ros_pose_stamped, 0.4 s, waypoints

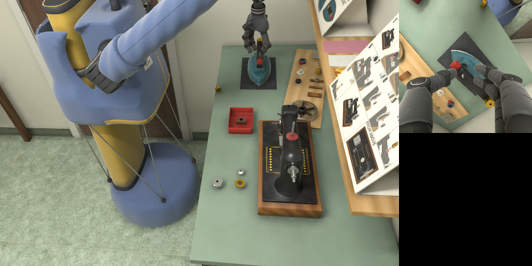R 593 176 941, -1 0 -100, -75 67 1, 37, tips 0 -30 176, 15 30 178, -15 30 178. Base. Camera 702 -1211 1801, -21 68 -70, 97 21 -9
pose: {position: {x: 0.5927, y: 0.1761, z: 0.9409}, orientation: {x: 0.408, y: -0.913, z: -0.002, w: 0.003}}
gripper: {position: 0.0373}
thumb: {thumb_x: 0.0000, thumb_y: -0.0302, thumb_z: 0.1760}
index: {index_x: 0.0152, index_y: 0.0295, index_z: 0.1780}
middle: {middle_x: -0.0152, middle_y: 0.0297, middle_z: 0.1783}
base: {forward: 0.0000, left: 0.0000, turn_left: 0.000}

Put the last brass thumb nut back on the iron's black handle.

pose: {position: {x: 0.5931, y: 0.1786, z: 0.9408}, orientation: {x: 0.735, y: -0.679, z: 0.001, w: 0.001}}
gripper: {position: 0.0382}
thumb: {thumb_x: 0.0000, thumb_y: -0.0305, thumb_z: 0.1761}
index: {index_x: 0.0152, index_y: 0.0294, index_z: 0.1779}
middle: {middle_x: -0.0152, middle_y: 0.0302, middle_z: 0.1781}
base: {forward: 0.0000, left: 0.0001, turn_left: 0.000}
